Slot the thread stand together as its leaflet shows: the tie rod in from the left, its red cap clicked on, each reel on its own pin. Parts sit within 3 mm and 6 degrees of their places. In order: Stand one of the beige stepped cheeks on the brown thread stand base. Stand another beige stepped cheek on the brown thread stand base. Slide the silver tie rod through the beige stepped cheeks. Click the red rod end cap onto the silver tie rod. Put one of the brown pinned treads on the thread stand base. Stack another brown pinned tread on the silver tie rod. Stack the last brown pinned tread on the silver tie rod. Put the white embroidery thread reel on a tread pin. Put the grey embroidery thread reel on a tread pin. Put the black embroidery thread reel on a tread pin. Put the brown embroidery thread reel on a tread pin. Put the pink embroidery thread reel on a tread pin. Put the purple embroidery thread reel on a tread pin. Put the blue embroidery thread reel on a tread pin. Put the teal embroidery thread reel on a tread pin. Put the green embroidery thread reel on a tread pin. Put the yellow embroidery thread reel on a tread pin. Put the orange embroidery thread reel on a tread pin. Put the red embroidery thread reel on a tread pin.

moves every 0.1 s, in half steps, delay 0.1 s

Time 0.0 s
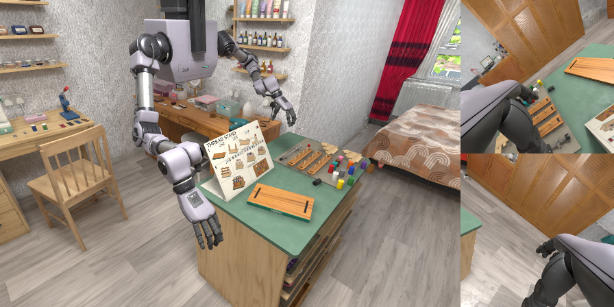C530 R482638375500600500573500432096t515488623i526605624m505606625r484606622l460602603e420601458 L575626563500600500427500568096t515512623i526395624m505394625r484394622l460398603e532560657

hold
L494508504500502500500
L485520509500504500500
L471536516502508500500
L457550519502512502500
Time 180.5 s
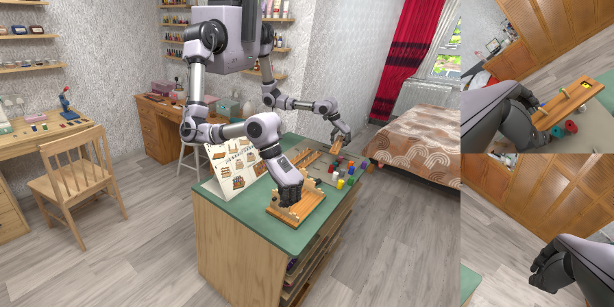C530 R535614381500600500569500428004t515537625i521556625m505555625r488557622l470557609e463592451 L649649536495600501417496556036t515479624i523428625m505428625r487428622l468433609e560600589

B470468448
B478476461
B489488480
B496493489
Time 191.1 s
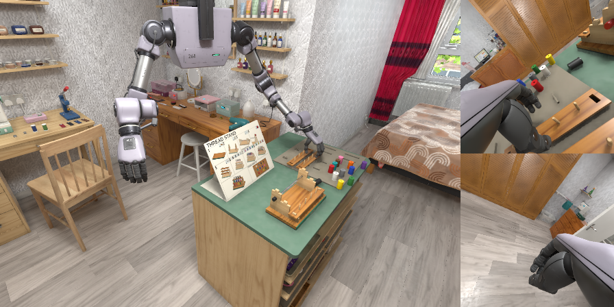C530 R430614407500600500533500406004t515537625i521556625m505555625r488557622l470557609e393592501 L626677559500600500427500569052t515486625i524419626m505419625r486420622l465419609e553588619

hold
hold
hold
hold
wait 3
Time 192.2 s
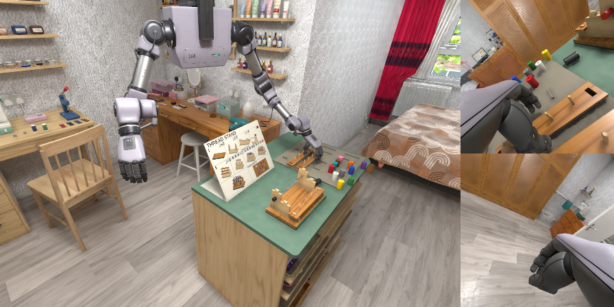C530 R430614407500600500533500406004t515537625i521556625m505555625r488557622l470557609e393592501 L625683559499600500428500569052t515486625i524419626m505419625r486420622l465419609e552590615

L500522500
hold
hold
Lt500498500i500502500m500502500r500502500l501503500
Lt500495500i500505500m500505500r500505500l501506500
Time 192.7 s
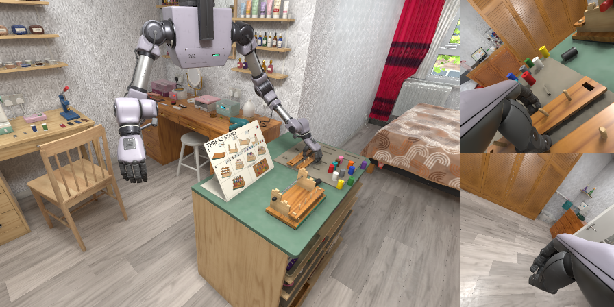C530 R430614407500600500533500406004t515537625i521556625m505555625r488557622l470557609e393592501 L625687559499600500428500569052t515486625i524419626m505419625r486420622l465419609e552591611

Lt500491500i499508500m500508500r501508500
Lt500495500m500505500r500505500l501505500
Lt500496500i499506500m500505500r500505500l501505500
Lt500497499i500503499m500501500r500505500l501505500
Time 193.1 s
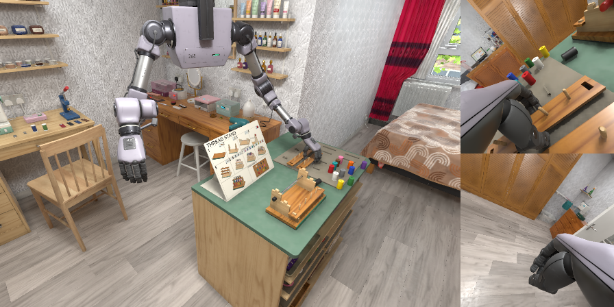C530 R430614407500600500533500406004t515537625i521556625m505555625r488557622l470557609e393592501 L625687559499600500428500569040t515481625i523426626m505426625r487426622l466426609e552591611

Lt501488497i500506498m500502499l501504500
Lt501479495i499509498m500503499r500502499
L500498500t501477495i499511498m500505499r500503499
L500488500i499512498m500506499l500501500
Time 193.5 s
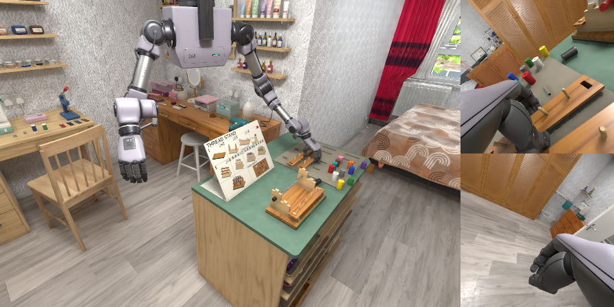C530 R430614407500600500533500406004t515537625i521556625m505555625r488557622l470557609e393592501 L625687559500600500428500569037t515480624i523427625m505427625r487428622l467431609e552591611

L502476500r500503499
L502458500m500506498
L500444500t502479495
L498446500
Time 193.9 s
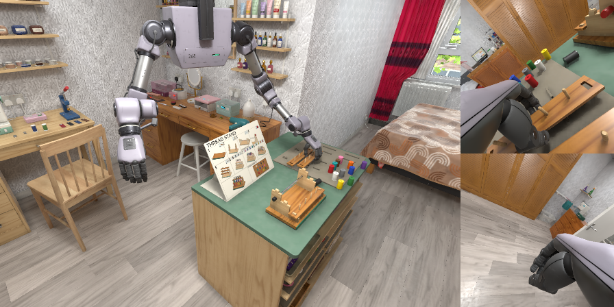C530 R430614407500600500533500406004t515537625i521556625m505555625r488557622l470557609e393592501 L625681559500600500428500569037t515479624i523427626m505427625r487427622l467432609e552590616

L498458500
L500476498500500500500
hold
L500500500
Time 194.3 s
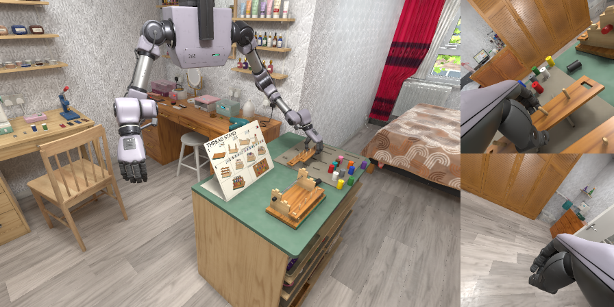C530 R430614407500600500533500406004t515537625i521556625m505555625r488557622l470557609e393592501 L625672559500600500428500569037t515479624i523427626m505427625r487427621l467432609e554586623

hold
hold
hold
L495488478
L491476453498500500500
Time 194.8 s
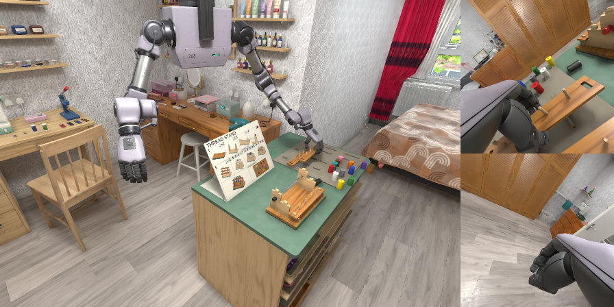C530 R430614407500600500533500406004t515537625i521556625m505555625r488557622l470557609e393592501 L625672559500600500428500569037t515479624i523427626m505427625r487427621l467432609e554585623

L485464425496500502500
L482456411496500502500
L478452405496500502500
L476452403494498502500
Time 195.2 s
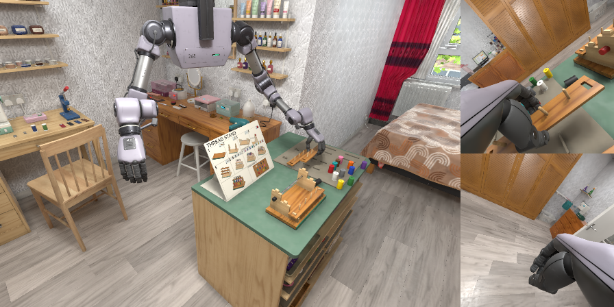C530 R430614407500600500533500406004t515537625i521556625m505555625r488557622l470557609e393592501 L622665545499600498428500569037t515479624i523427626m505427625r487427621l467432609e553588618

L471458402
L467462398496500502500
L463470398
L463478400
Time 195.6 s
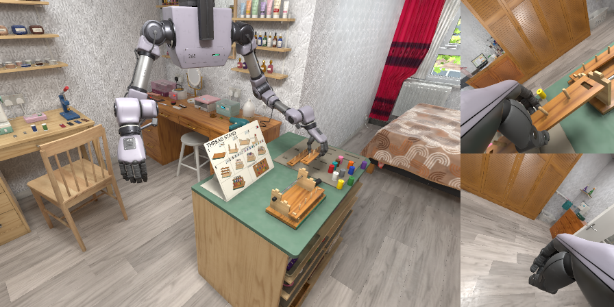C530 R430614407500600500533500406004t515537625i521556625m505555625r488557622l470557609e393592501 L615656523497600495427501568037t515479624i523427626m505427625r487427621l467432609e548595605

L457484399
L453490399
L449496401500502500500
L447500401
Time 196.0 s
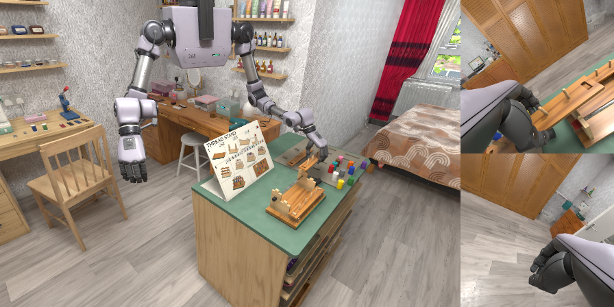C530 R430614407500600500533500406004t515537625i521556625m505555625r488557622l470557609e393592501 L606652502497600495427501568037t515479624i523427626m505427625r487427621l467432609e540599585

L447504401502502500500
L445508401502502498500
L443512404502502498500
L444518410504502498500
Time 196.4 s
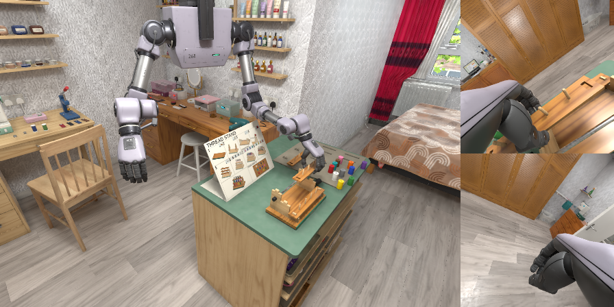C530 R430614407500600500533500406004t515537625i521556625m505555625r488557622l470557609e393592501 L595653480497600496428501570037t515479624i523427626m505427625r487427621l467432609e530598564

L451522423504502496500
L460528441504502496500
L474538470
L490540495
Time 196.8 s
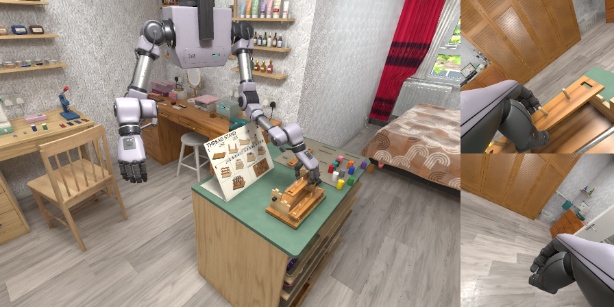C530 R430614407500600500533500406004t515537625i521556625m505555625r488557622l470557609e393592501 L584658463499600499429500571037t515479624i523427626m505427625r487427621l467432609e525593548

L496526504
hold
L500500500
hold
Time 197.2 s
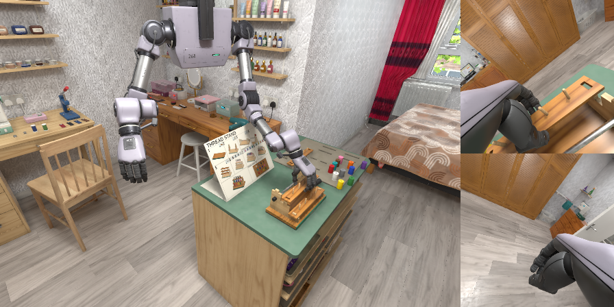C530 R430614407500600500533500406004t515537625i521556625m505555625r488557622l470557609e393592501 L582664462500600499429500571037t515479624i523427626m505427625r487427621l467432609e525592547

hold
hold
L494508502
L490516503502500500500
L490520503
